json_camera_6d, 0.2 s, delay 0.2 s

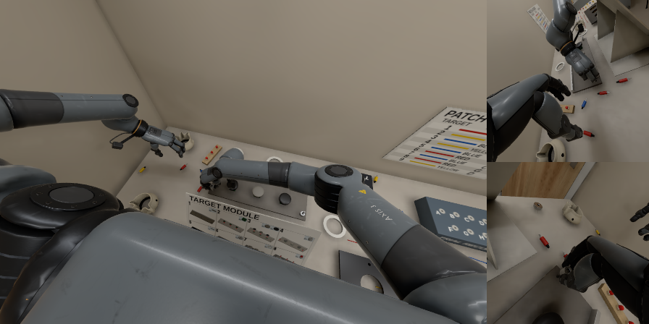R -145 113 756, 0 54 84, -100 3 -2, 11, tips 17 33 123, 25 62 124, 6 60 124, -14 43 56. L -308 -35 689, 0 54 84, -100 6 -4, 70, tips 17 -4 124, 27 -90 125, 6 -90 125, -13 -40 66. Base. Head 17 57. Camera 754, 0 -54 -84
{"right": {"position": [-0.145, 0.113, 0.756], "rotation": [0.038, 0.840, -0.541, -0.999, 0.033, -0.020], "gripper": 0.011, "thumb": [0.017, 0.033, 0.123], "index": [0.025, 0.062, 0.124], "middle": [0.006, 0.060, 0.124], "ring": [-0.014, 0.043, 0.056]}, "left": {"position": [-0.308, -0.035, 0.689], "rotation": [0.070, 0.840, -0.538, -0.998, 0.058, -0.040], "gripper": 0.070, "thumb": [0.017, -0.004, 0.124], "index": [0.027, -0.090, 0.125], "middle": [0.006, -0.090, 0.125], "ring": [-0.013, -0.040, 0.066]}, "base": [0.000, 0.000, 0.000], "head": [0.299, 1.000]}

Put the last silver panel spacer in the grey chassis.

{"right": {"position": [-0.145, 0.117, 0.763], "rotation": [0.038, 0.841, -0.540, -0.999, 0.033, -0.019], "gripper": 0.000, "thumb": [0.018, 0.045, 0.120], "index": [0.024, 0.054, 0.122], "middle": [0.006, 0.054, 0.121], "ring": [-0.013, 0.043, 0.056]}, "left": {"position": [-0.308, -0.035, 0.690], "rotation": [0.070, 0.840, -0.538, -0.998, 0.058, -0.040], "gripper": 0.070, "thumb": [0.017, -0.004, 0.124], "index": [0.027, -0.090, 0.125], "middle": [0.006, -0.090, 0.125], "ring": [-0.013, -0.040, 0.067]}, "base": [0.000, 0.000, 0.000], "head": [0.299, 1.000]}
